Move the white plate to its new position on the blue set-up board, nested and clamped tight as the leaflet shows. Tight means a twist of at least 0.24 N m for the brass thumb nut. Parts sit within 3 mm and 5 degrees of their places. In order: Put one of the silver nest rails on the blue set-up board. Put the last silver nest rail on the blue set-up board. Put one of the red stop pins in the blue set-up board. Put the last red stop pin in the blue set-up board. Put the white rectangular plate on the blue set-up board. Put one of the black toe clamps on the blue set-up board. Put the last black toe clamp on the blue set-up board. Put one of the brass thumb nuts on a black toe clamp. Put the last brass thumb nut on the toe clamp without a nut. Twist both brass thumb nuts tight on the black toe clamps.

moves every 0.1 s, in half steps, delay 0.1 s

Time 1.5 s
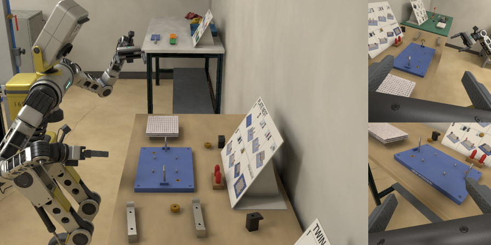C524 R429688600576534556565462434110e334708598 L447642737522522405403505478110e400692798

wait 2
R504498499
R510498498501500497500
R516496496501502496500
R519494495500504494500e506498494
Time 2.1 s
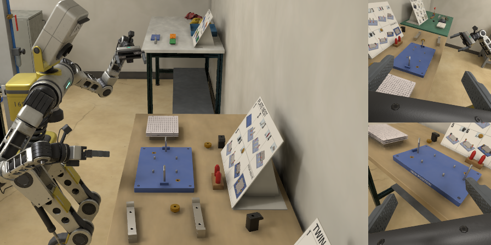C524 R431688600576533556565462434110e334708598 L447642737522522405403505478110e400692798

R525494493499504492500e507496489
R531494491499504492500e512498487
R537490491500504489500e518500485
R543488491500504487500e519498482
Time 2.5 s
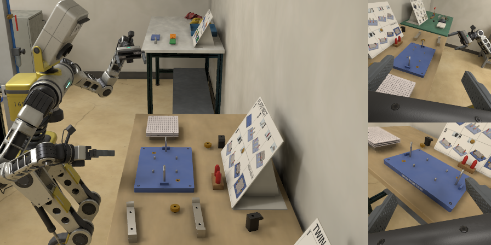C524 R437686598580528553560458432110e336708596 L447642737522522405403505478110e400692798

R547488487499506485500e521498482
R550486486499508485500e520496480
R555486487499510485500e524496479
R558486485496510484500e528494477
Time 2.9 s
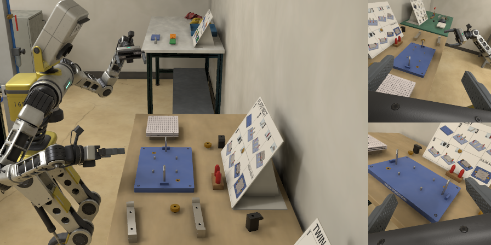C524 R448684596585520549552451430110e341707591 L447642737522522405403505478110e400692798

R562486482494510483500e529492475
R564484483494512483500e531490474
R566486483493514481500e531488474
R567486480491516480500e533486473
